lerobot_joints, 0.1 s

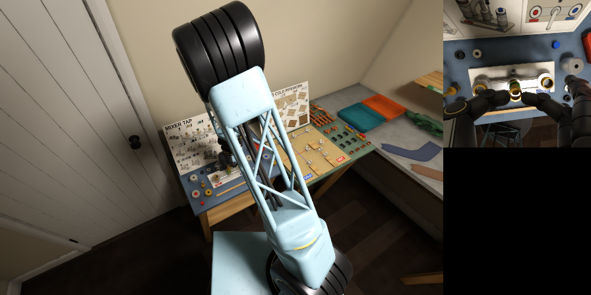R joints -44 36 -26 130 51 14 43, 555 171 91, 15 -2 -99, 34 -94 7, 17, tips 0 -24 159, 30 95 177, 0 17 160, -30 96 176. Torso joints 580. Base. Camera 17 205 906, 64 1 -77, 1 -100 0
{"j1.pos": -43.9, "j2.pos": 36.4, "j3.pos": -26.2, "j4.pos": 129.9, "j5.pos": 51.3, "j6.pos": 13.8, "j7.pos": 43.3, "grip.pos": 11, "thumb_x.pos": 0.0, "thumb_y.pos": -23.6, "thumb_z.pos": 159.0, "index_x.pos": 30.3, "index_y.pos": 94.7, "index_z.pos": 176.5, "middle_x.pos": 0.0, "middle_y.pos": 16.5, "middle_z.pos": 160.2, "ring_x.pos": -30.3, "ring_y.pos": 96.2, "ring_z.pos": 175.9, "t1.pos": 579.6, "forward.pos": 0.0, "left.pos": 0.0, "turn_left.pos": 0.0}

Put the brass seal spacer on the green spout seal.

{"j1.pos": -38.7, "j2.pos": 35.7, "j3.pos": -21.6, "j4.pos": 130.2, "j5.pos": 54.9, "j6.pos": 12.8, "j7.pos": 37.9, "grip.pos": 1, "thumb_x.pos": 0.0, "thumb_y.pos": -10.7, "thumb_z.pos": 151.8, "index_x.pos": 30.3, "index_y.pos": 94.7, "index_z.pos": 176.6, "middle_x.pos": 0.0, "middle_y.pos": -0.8, "middle_z.pos": 150.5, "ring_x.pos": -30.3, "ring_y.pos": 94.7, "ring_z.pos": 176.5, "t1.pos": 580.4, "forward.pos": 0.0, "left.pos": 0.0, "turn_left.pos": 0.0}
